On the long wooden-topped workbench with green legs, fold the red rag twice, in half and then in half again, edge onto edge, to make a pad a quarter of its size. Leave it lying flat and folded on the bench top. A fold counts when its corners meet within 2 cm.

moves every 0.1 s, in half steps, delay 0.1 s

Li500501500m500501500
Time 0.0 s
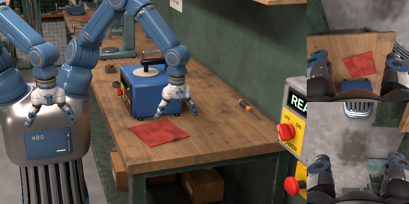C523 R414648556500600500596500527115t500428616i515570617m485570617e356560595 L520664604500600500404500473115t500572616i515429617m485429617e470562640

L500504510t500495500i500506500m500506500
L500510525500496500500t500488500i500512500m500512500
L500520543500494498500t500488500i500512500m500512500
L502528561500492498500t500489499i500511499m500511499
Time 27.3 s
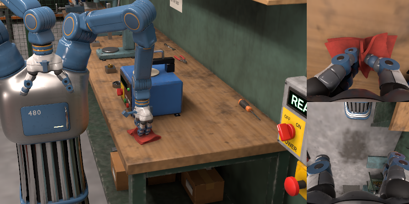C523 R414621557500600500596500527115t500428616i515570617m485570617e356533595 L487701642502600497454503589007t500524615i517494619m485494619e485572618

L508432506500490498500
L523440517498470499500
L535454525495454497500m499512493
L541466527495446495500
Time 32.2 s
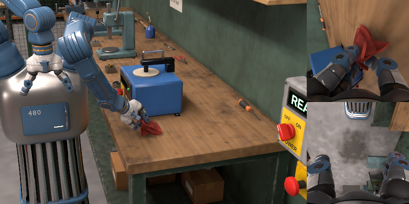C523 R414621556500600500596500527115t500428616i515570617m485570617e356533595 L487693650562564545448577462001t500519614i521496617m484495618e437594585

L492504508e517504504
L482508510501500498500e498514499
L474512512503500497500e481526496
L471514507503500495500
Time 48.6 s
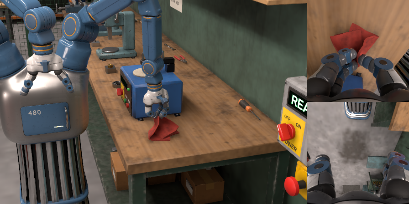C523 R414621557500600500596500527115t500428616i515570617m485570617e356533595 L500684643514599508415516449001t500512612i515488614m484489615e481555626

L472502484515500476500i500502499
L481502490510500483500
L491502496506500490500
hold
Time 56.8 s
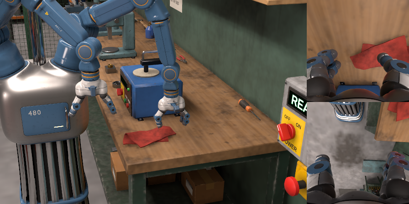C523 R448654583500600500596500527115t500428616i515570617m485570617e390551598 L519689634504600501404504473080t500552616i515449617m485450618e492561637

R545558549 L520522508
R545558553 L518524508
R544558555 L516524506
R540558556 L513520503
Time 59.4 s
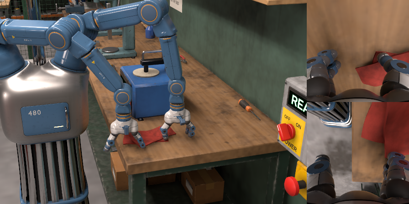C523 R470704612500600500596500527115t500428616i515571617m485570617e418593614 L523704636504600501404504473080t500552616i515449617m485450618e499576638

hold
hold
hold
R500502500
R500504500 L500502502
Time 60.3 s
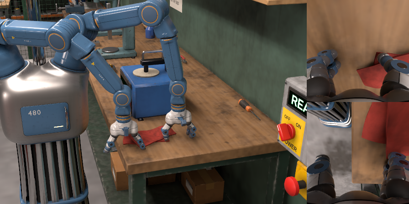C523 R470705612501600500596499527115t500428616i515572617m485570617e418593614 L526704636503600501404503473081t500553616i515449617m485450618e499577639

Ri500498501 L522502507500500500500
Ri500497501 L522502507
L522500507
Ri499496501 L522500505t500498500
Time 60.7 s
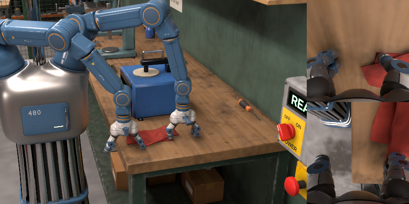C523 R470705612501600500596499527115t500428616i515572617m485570617e418593614 L531704638503600501404503473080t500553616i515449617m485450618e500578641

L517500504
L515500505
Ri500496502
hold
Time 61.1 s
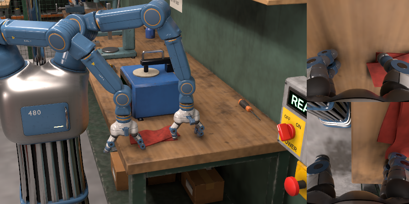C523 R470705612501600500596499527115t500428616i515571617m485570617e418593614 L534704639503600501404503473080t500552616i515449617m485450618e501579642

Ri500496502 Lt500499501
hold
L502500500
Ri500495502 L507502503
L511502504
L516502506
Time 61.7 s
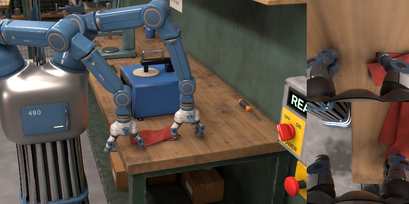C523 R470705612501600500596499527115t500428616i515571617m485570617e418593614 L534704639503600501404503473080t500552616i515449617m485450618e501579642

L518502508
Ri501496502 L520502508t500498500
L520502506
L518500506
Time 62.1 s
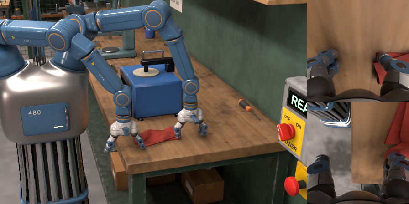C523 R470705612501600500596499527115t500428616i515571617m485570617e418593614 L538704640503600501404503473080t500552616i515449617m485450618e502581643

L514502507t500498499
hold
hold
hold
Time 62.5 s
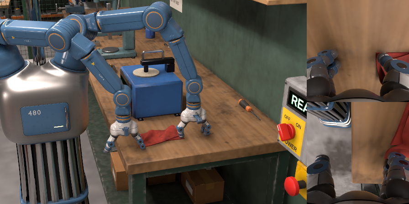C523 R470705612501600500596499527115t500428616i515571617m485570617e418593614 L541704641503600501404503473080t500552615i515449617m485450618e502582644

Lt500499500
Ri500495502
L502498500
L502494500
L501490498t500500501
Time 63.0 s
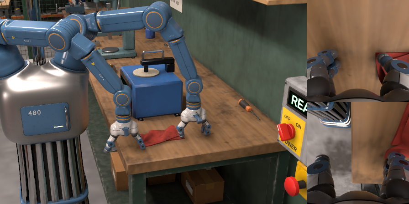C523 R470705612501600500596499527115t500428616i515570617m485570617e418593614 L541704641503600501404503473079t500551615i515449617m485450618e502581644

L503484495
L504478493
L504470491t500501500
L504466489
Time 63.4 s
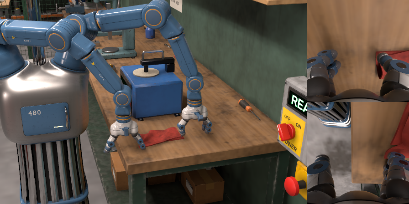C523 R470705612501600500596499527115t500428616i515570617m485570617e418593614 L542699640503600501404503473079t500552616i515449617m485450618e501578643

L500466492
L497470497
Ri500496502 L498480500
hold
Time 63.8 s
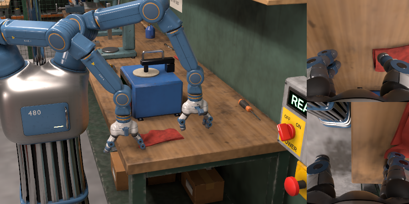C523 R470705612501600500596499527115t500428616i515570617m485570617e418593614 L542693638503600501404504473080t500552616i515449617m485450618e499573642

L500500500
hold
R499504502
R497502505i500497502
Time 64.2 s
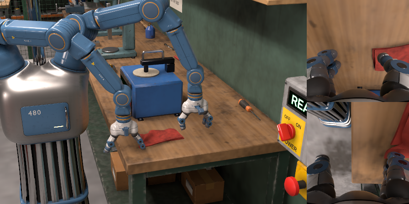C523 R470705612501600500596499527115t500428616i515570618m485570617e418593614 L542693638503600501404503473080t500552616i515449617m485450618e499573642

R496502509
R497502513i501497502
R495502515
R495502515i502496501
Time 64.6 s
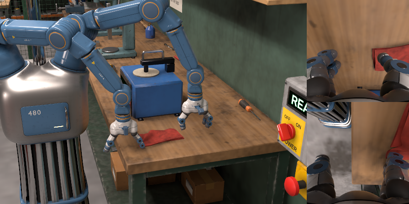C523 R469705614501600500596499527115t500428616i514571618m485570617e418592615 L542693638503600501404503473080t500552616i515449617m485450618e499573642

R497502513i502497501
Ri502497500
R497502503
hold
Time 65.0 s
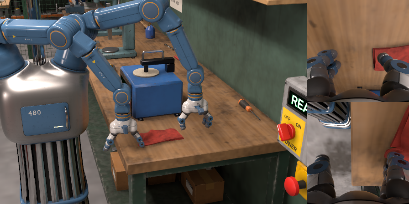C523 R469705615501600500596499527115t500428616i515570618m485570617e418591616 L542693638503600501404503473080t500552616i515449617m485450618e499573642

hold
hold
R499494502
R500484502
R504472501i500499501
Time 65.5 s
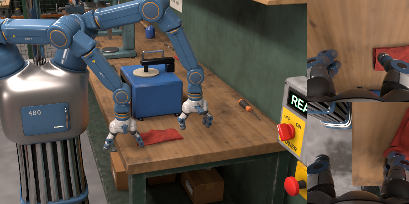C523 R469702616500600500596500527115t500428616i516568618m485570617e418590616 L542693638503600501404503473080t500552616i515449617m485450618e499573642

R507464503i499501500
R509460504i499502500
R509464502
R506478501
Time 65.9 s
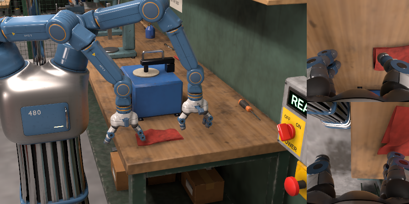C523 R470695616500600500596500527115t500428616i515570618m485570617e417584617 L542693638503600501404503473080t500552616i515449617m485450618e499573642

hold
hold
hold
R496500501503494497500 L487496499500500498500t500506500i500494500m500494500
R491500504505488497500 L474494494501500496500t500511500i500489500m500488500
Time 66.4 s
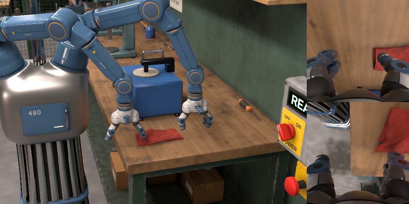C523 R471694616500600500596500528115t500428616i515570618m485570617e417584616 L541693638503600501404504473080t500552616i515449617m485450618e499572642

R487502505509480494500 L458492489503500493500t500516500i500484500m500483500
R485506508510474491500 L449490485503500493500t500514500i500487500
R487508507510474489500 L445494484503500493500t500509500i500491500
R490510509510474491500 L443498485503500493500m500495499
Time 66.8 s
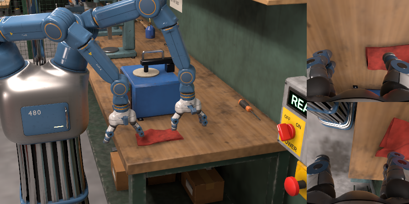C523 R468695617505600507590492543115t500428616i515570618m485570617e414583609 L532691636508600503404509473111t500568616i515434618m485434618e495566637

R489514507510472491500 L443502485503500493500t500503500i500496500m500496500
R492516508513472493500 L443506487503500493500
R494520508515472492500 L445510484503500493500
R497524505513474493500 L447512486501500494500
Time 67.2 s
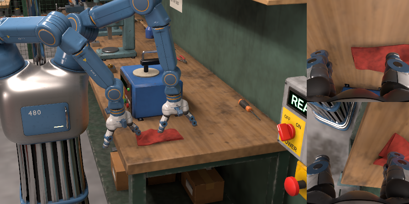C523 R466699619508598518578483560115t500428616i515570618m485570617e411588601 L520692632514599504405514473115t500572616i515429617m485429617e490564630

R501528504511480493500 L456510490501500496500
R505528505509484496500 L470508493
R505528505505490497500 L485506495
R505526503 L496502499
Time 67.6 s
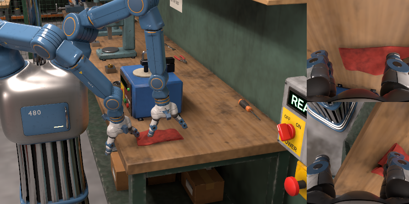C523 R466705620509596526568475569115t500428616i515570618m485570617e409598597 L511694630516599505405517473115t500572616i515429617m485429618e488565627

R505522503
R505516503500500500500
hold
hold
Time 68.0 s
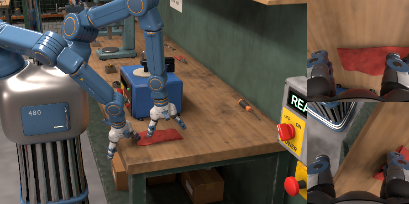C523 R467709620509596527567474569115t500428616i515570618m485571617e409601597 L511694630516599505405517473115t500572616i515429617m485429618e488565627

R498502500
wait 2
R500500500m500498501
L500502500
R500502500 L498508500
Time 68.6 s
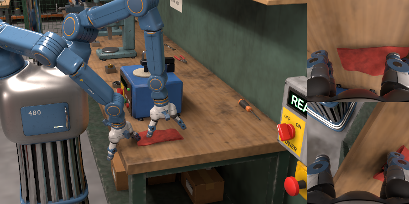C523 R467709620510596527567474569115t500428616i515570618m485572617e409601597 L511694630516599505405517473115t500572616i515429617m485429618e488565627

Rm500497501 L496514501
L496518501
Rm499497502 L496522501
Rm499496502 L495524503
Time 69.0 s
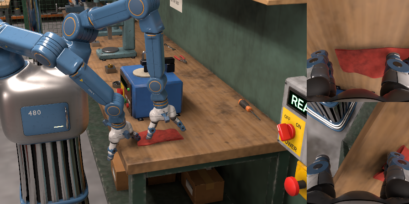C523 R467709620510596527567474569115t500428616i515570618m485572617e409601597 L511698630516599505405517473115t500572616i515429617m485429618e490568626

L496518509
L494508518
L493502522
Rm499496502 L493498524
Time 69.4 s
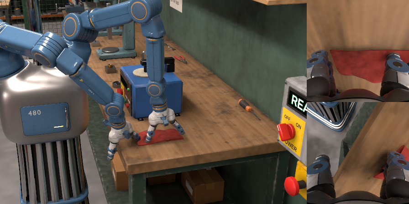C523 R467709620510596527567474569115t500428616i515570618m485572617e409601597 L509701633516599505405517473115t500572616i515429617m485429618e492570628

L493496524
Rm499495502 L493496524
L494498520
L495500515
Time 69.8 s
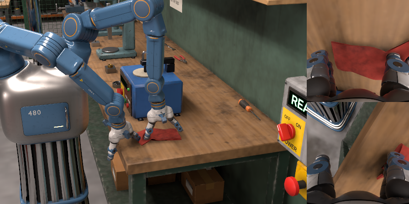C523 R467709620510596527567473569115t500428616i515570618m485571617e409601597 L508700638516599505405517473115t500572616i515429617m485429618e494570632

L496500511
hold
hold
hold
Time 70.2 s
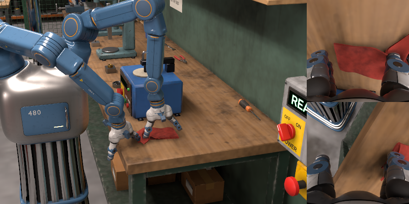C523 R467709620510596527567473569115t500428616i515570618m485571617e409601597 L507700639516599505405517473115t500572616i515429617m485429618e494569633

R498496500
R496488499m499495502
R491478496
R486472493m500499500
R487466491m500503499
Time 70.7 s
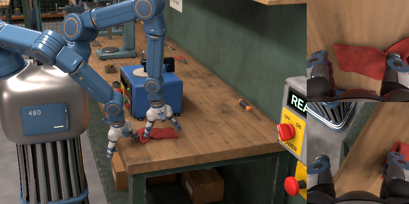C523 R466706619510596527567474569115t500428616i515570618m484567619e408597595 L507700639516599505405517473115t500572616i515429617m485429618e494569633

R491466490m501504499
R497478495
hold
R500500500
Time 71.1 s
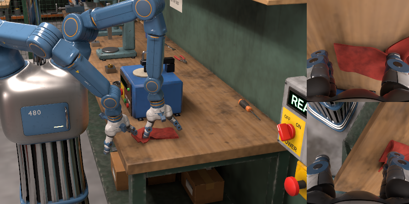C523 R464700618509596527567474569115t500428616i515570618m485571618e407592594 L507700639516599505405517473115t500572616i515429617m485429618e494569633

hold
hold
R500508502
R499518504
R499526504
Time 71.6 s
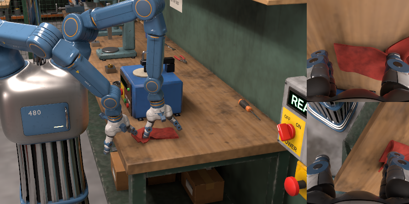C523 R464702618509596527567474569115t500428616i515570618m485571618e407594594 L507700639516599505405517473115t500572616i515429617m485429618e494569633

R503528505
R508524506
R511516510
R514510507
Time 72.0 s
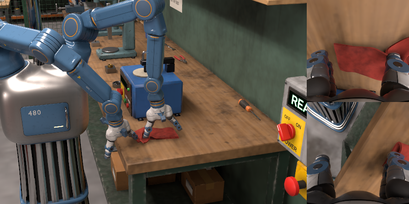C523 R465707619509596527567474569115t500428616i515570618m485571618e408599596 L507700639516599505405517473115t500572616i515429617m485429618e494569633

R512506505
R507506503
R502508501 Lt500500499
Rm500500499
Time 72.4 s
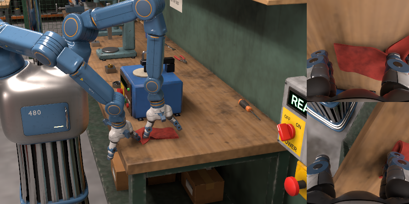C523 R467709620509596527567474569115t500428616i515570618m485571618e409601597 L507700639516599505405517473115t500572616i515429617m485429618e494569633

Rm499499500
Rm499498500 Lt500499500
Lt500499501
Rm499497501 Lt500500501
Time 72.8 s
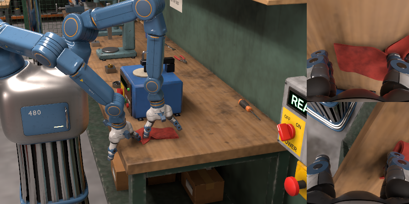C523 R468709620510596527567474569115t500428616i515570618m485572616e409602597 L507700639516599505405517473115t500571615i515429617m485429618e494569633

L500492502
Rm499496501 L501488504
Rm499496502 L498492511
Rm499496502 L494498516
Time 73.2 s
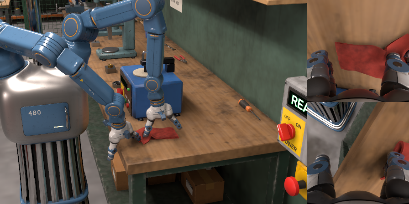C523 R467709620510596527567474569115t500428616i515570618m485572616e409601597 L507699641516599505405517473115t500572616i515429617m485429618e494568634

R500502500m499496502 L489504521
L485506524
L482504527
Rm499495502 L479500525
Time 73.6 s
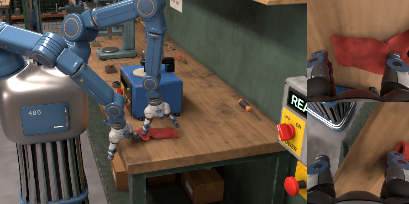C523 R467709620510596527567474569115t500428616i515570618m485571617e409602597 L504700646516599505405517473115t500572616i515429617m485429618e496569638

L479500525
L483500523
Rm499495503 L489498513
hold
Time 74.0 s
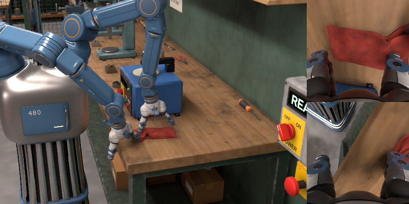C523 R468709620510596527567473569115t500428616i515570618m485571617e409602597 L501699650516599505405517473115t500571616i515429617m485429618e497569641

L500500500
hold
hold
hold
L502490501499500502500
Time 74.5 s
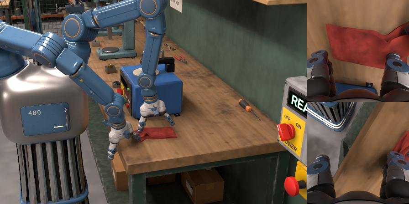C523 R468709620510596527567473569115t500428616i515570618m485571618e409601597 L501699650516599505405517473115t500571616i515429617m485429618e497569641

L506482499498500509500
L503480487496500517500
L498484474494500526500
Rm499495501 L496490466490500529500
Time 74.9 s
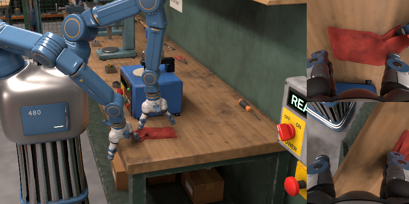C523 R467709620510596527567473569115t500428616i515570618m485571618e409601597 L501696647504600502404504473115t500571616i515429617m485429618e496564645

L495494462490500529500
L495498468493500524500
L494500477496500517500
L497500486
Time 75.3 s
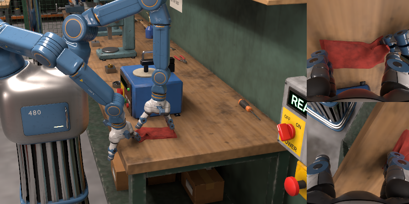C523 R468709620510596527567473569115t500428616i515570618m485570617e409602597 L500695640486599497405486473115t500571616i515429617m485429618e498565649

Rm499496502 L499500496499500502500
hold
hold
L504498501t500496500i500506500m500506500
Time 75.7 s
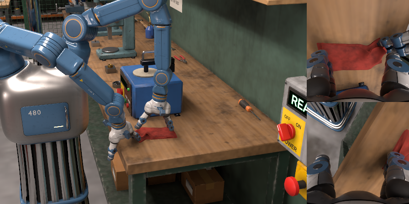C523 R468709620510596527567473569115t500428616i515570618m485570617e409602597 L500695640485599496405484473115t500571616i515429617m485429618e498565650

L509496502t500489500i500512500m500512500
L513494503499500502500t500488500
L515494505499500504500t500489499i500510499m500508498
L517496504499500504500t500490499i500510499m500509499
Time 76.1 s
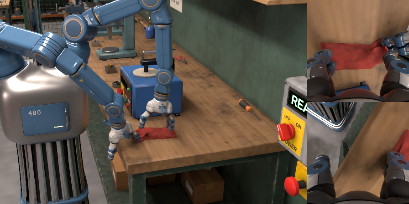C523 R468709620510596527567473569115t500428616i515570618m485570617e409602597 L502694640483599496405483473096t500560616i515441618m485441618e498565651

L517500504499500506500t500489499i500511499m500510499
L515506505498500509500t500490500i500511500m500511500
Rm500496502 L513512503497500507500t500497500i500502500m500502500
L509516502497500505500t500498500i500502500m500501500
